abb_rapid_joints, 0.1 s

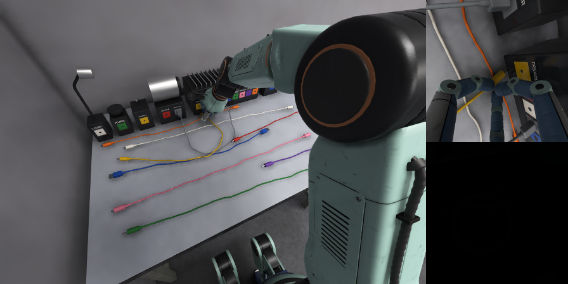R joints 5 11 96 26 33 18, 608 10 33, 49 19 -85, 69 -68 25, 8, tips 0 -13 139, 5 3 133, -15 9 147. Torso joints 45. Base. Camera 90 181 466, 62 -24 -75, -37 -93 0
MoveAbsJ [4.7,10.6,96.1,26.3,33.4,17.6], vmax, fine, tool0;
g_MoveTo 7.5;
Set_thumb [0.0,-12.8,139.0];
Set_index [5.0,2.7,132.6];
Set_middle [-14.6,8.5,146.5];
Set_torso [45.3];
Set_base [0.0,0.0,0.0];

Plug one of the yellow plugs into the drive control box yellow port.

MoveAbsJ [5.2,9.5,98.8,31.1,30.2,12.6], vmax, fine, tool0;
g_MoveTo 9.1;
Set_thumb [0.0,-13.7,139.0];
Set_index [7.0,4.7,136.6];
Set_middle [-14.5,8.4,146.6];
